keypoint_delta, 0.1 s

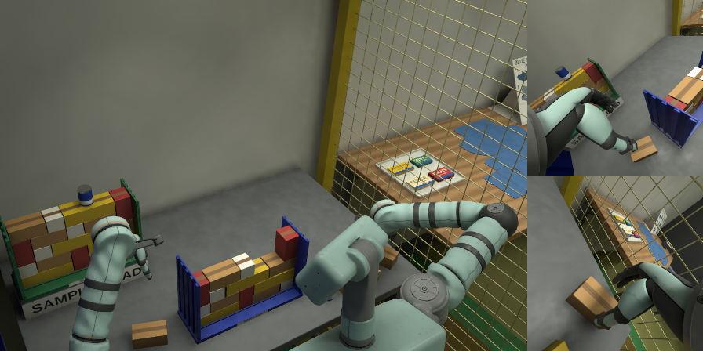R 436 1115 1248, 0 100 0, 57 0 82, 61, tips 13 2 105, 18 76 106, 4 76 106. L -225 911 912, 32 95 5, 35 -7 -93, 63, tips 13 -1 105, 18 -77 106, 3 -77 105. Base. Camera 1188, 3 58 82, 100 -5 0

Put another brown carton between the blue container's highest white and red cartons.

R503506502496499495502500502t500499500i500501500m500499500 L500500500501500495498501504t500500500i500501500m500501500
